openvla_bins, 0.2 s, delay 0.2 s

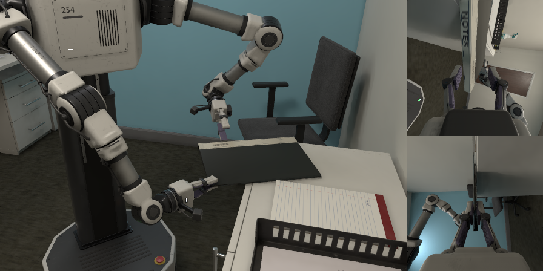R 24 140 1104, 80 -27 54, 0 89 45, 6. L 75 -12 1320, 17 73 -66, 6 -68 -73, 56. Camera 623, 1 -89 -45

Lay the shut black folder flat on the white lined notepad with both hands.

128 128 128 128 128 128 1 131 137 117 128 128 128 149
